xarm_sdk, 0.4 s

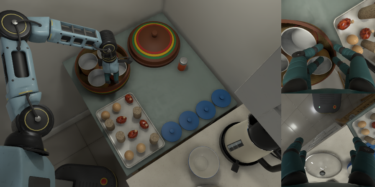R 348 17 1098, 0 0 -100, 0 100 0, 112, tips 19 -66 131, 19 66 131, -19 66 131, -19 -66 131. L 223 543 958, 2 -17 -99, 12 -98 17, 22, tips 18 19 131, 19 -19 131, -19 -19 131, -19 19 131. Base. Camera 382 92 1898, -3 38 -93, 100 8 0
right.set_servo_cartesian([347.9, 16.6, 1098.5, -179.9, -0.1, -180.0])
right.set_gripper_position(850)
right.move_thumb(18.6, -65.8, 131.2)
right.move_index(18.6, 65.7, 131.2)
right.move_middle(-18.6, 65.7, 131.2)
right.move_ring(-18.6, -65.7, 131.2)
left.set_servo_cartesian([222.9, 543.0, 958.4, 170.3, 0.2, 6.9])
left.set_gripper_position(169)
left.move_thumb(18.4, 19.4, 130.7)
left.move_index(18.6, -19.0, 131.3)
left.move_middle(-18.6, -18.7, 131.1)
left.move_ring(-18.6, 19.0, 131.0)
base.move(0.0, 0.0, 0.0)

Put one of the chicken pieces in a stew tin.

right.set_servo_cartesian([348.0, 16.3, 1098.4, -179.9, -0.1, -180.0])
left.set_servo_cartesian([262.2, 515.3, 956.2, 167.0, 0.2, -42.0])
left.set_gripper_position(172)
left.move_thumb(18.3, 19.6, 130.6)
left.move_index(18.6, -19.4, 131.4)
left.move_middle(-18.6, -19.2, 131.3)
left.move_ring(-18.6, 18.6, 131.6)
base.move(-0.1, 0.1, 0.0)
